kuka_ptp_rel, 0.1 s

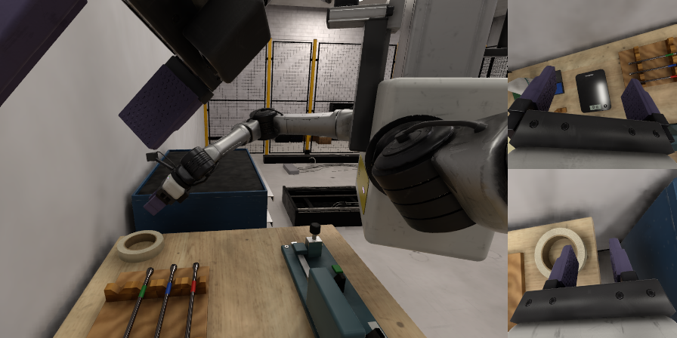R joints 87 21 -103 95 -141 51 72, 627 14 995, 67 32 -67, 43 -90 0, 46. L joints 51 128 -18 139 -83 72 31, 286 463 1309, 61 34 -72, 10 -93 -36, 94. Torso joints 359. Base. Camera 155 578 1315, 28 -91 -30, -95 -30 1

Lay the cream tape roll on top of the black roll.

R: PTP_REL {A1 -0.37, A2 -1.54, A3 0.32, A4 -0.95, A5 0.26, A6 0.52, A7 -0.12}
